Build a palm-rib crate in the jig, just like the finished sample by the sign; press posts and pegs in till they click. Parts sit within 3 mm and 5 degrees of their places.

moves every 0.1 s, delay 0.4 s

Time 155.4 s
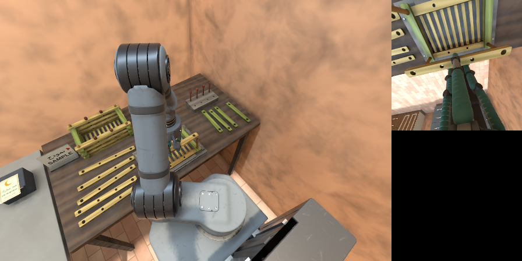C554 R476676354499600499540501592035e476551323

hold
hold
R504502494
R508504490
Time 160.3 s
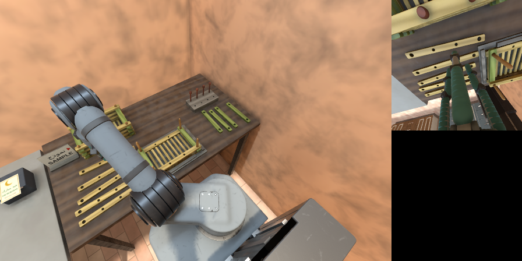C554 R395690356501600500546500589047e429580325

hold
hold
R500501501
hold
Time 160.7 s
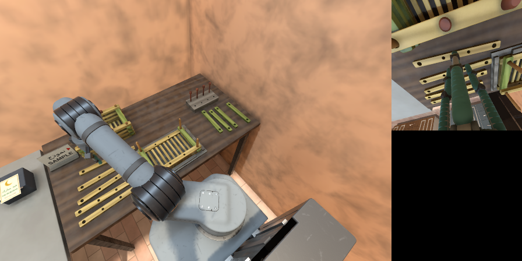C554 R387700356501600500546500589047e424591326

hold
hold
R500506500
R500511501
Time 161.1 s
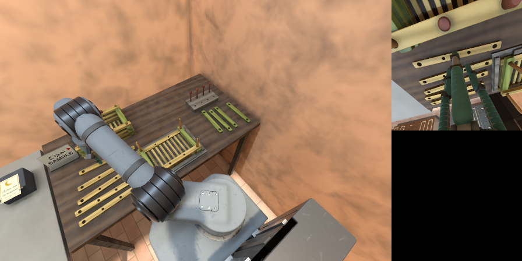C554 R387700356500600500547500589047e424590326

R500515502
R500516502
R500515501
R500512500
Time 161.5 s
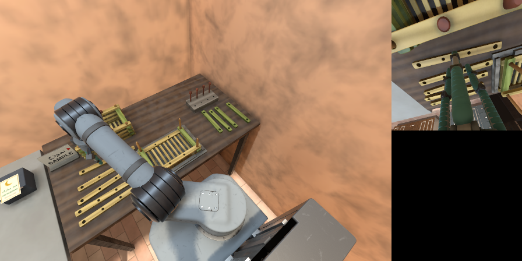C554 R387701356500600500547500588047e423591327

R500511500e499510500
R500509500e500509498
R500505500
hold
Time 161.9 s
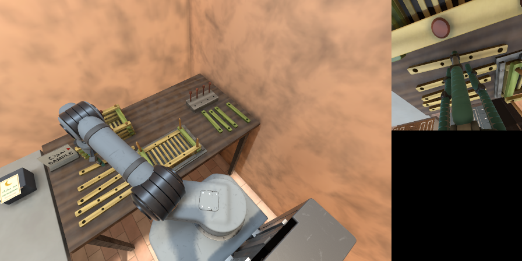C554 R387708357500600500547500588047e423596328

R500500500
hold
R500500500500500500460
R500500500500500500460
